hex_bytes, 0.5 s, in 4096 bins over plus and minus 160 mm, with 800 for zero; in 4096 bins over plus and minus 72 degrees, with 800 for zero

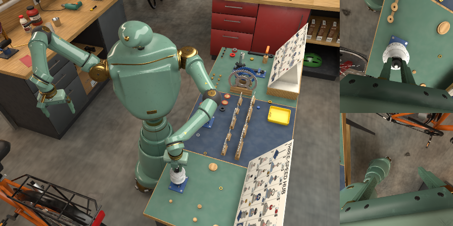R -587 874 851, 0 100 0, -99 0 -13, 110. L -50 1143 683, 0 100 0, 98 0 -22, 24. Base. Camera 2143, -6 73 68, 100 8 0

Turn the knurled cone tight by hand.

8008008008008008000007FA8047F6806800E9FFFF800800800
